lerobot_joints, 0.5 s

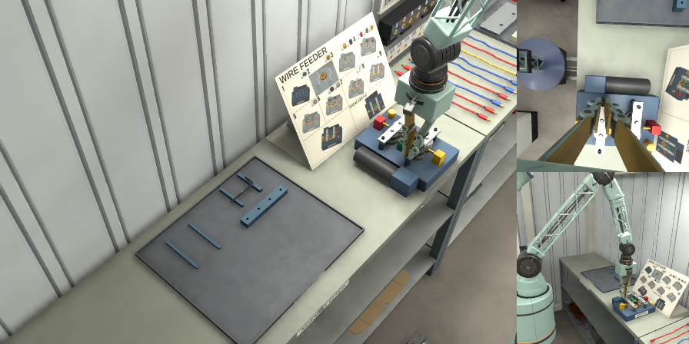R joints 14 37 127 0 16 -100, 610 -149 888, 0 0 -100, 100 -8 0, 8. Torso joints 146. Base. Camera 122 929 2099, 46 -46 -76, -73 -69 -3
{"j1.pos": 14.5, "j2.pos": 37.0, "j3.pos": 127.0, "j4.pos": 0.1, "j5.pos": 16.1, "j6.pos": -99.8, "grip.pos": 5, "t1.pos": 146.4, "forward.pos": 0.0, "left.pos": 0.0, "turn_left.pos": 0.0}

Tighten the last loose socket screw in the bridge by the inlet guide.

{"j1.pos": 14.5, "j2.pos": 37.1, "j3.pos": 127.0, "j4.pos": 0.3, "j5.pos": 15.9, "j6.pos": -54.9, "grip.pos": 0, "t1.pos": 146.3, "forward.pos": 0.0, "left.pos": 0.0, "turn_left.pos": 0.0}
